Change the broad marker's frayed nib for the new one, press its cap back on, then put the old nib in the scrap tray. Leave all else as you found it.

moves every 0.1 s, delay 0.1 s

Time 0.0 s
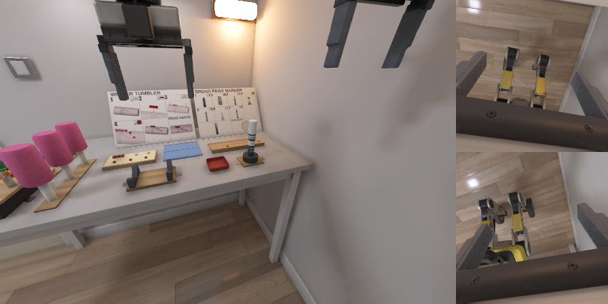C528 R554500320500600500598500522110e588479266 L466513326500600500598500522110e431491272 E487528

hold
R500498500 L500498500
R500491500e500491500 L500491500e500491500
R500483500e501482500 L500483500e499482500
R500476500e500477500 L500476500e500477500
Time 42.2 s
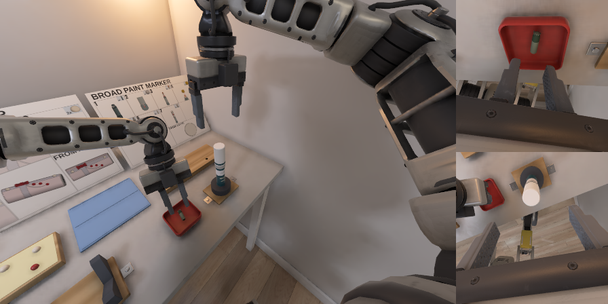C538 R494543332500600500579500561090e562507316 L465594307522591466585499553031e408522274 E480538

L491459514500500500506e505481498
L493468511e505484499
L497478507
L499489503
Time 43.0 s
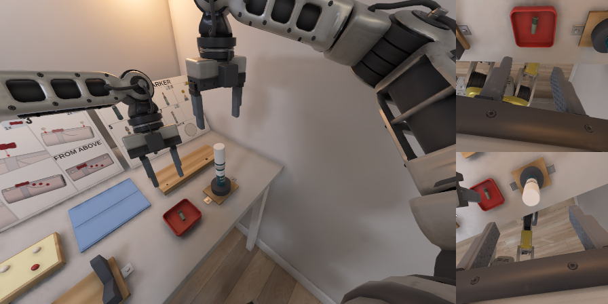C538 R494543332500600500579500561090e562507316 L462574313522592466585499553050e409514273 E480538

hold
hold
hold
hold
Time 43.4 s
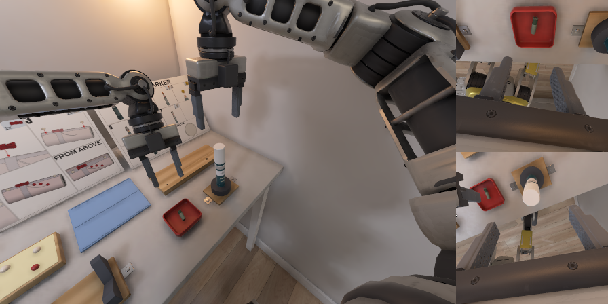C538 R494543332500600500579500561090e562507316 L462575313522592466585499553050e409514273 E480538

hold
hold
hold
hold
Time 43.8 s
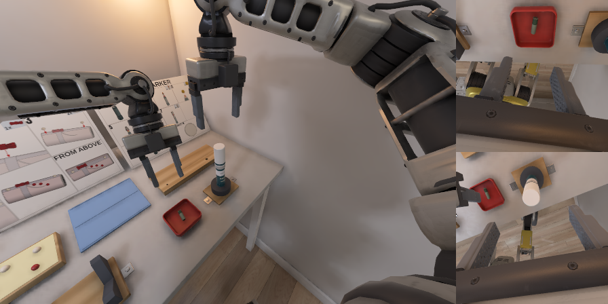C538 R494543332500600500579500561090e562507316 L462575313522592466585499553050e409514273 E480538

done
